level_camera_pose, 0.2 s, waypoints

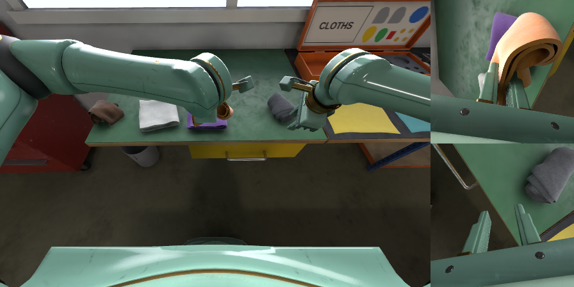R 238 362 316, 1 94 35, 25 -34 91, 35. L -21 308 337, 0 75 66, 1 66 -75, 12. Base. Head 0 57. Camera 1279, 0 84 54, 100 0 0
R560591329501594535525466591035 L495577334500575566501566425012 B500500500 E500500

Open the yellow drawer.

R560590329 L495577334500574567501567426006 E501500
